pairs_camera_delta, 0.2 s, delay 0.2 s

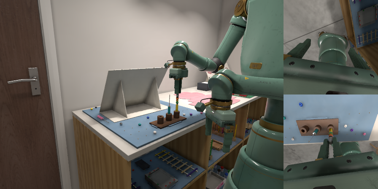R 189 -17 865, 1 98 22, 64 -17 74, 13. L 271 164 598, 0 97 23, -10 -23 97, 110. Base. Camera 1142, 0 -97 -23

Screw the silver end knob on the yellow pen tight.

R: position x=+0 y=+0 z=+0 grip=+15 | L: position x=+0 y=+0 z=+0 | base forward=+0 left=+0 turn_left=+0.0
